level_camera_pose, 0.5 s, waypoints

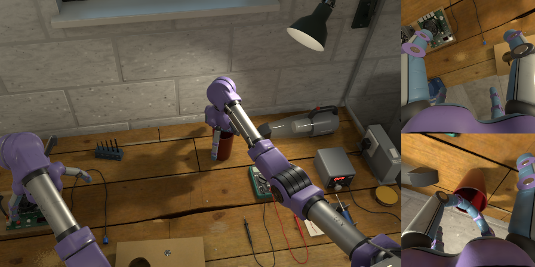R 99 1134 1054, 8 97 23, -95 1 32, 0, tips 0 -8 163, 130 0 169, 0 8 163, -130 0 169. L -424 956 619, -4 98 17, 83 -6 55, 195, tips 0 110 179, 110 0 179, 0 -110 179, -110 0 179. Camera 2154, 0 74 67, 100 -1 0
R525783514508597523405501532000t500500500i500500500m500500500r500500500 L394739405496598517583494555195t500500500i500500500m500500500r500500500

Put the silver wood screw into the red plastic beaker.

R525783514508597523405501532013t500491500i515500490m500508500r486500489
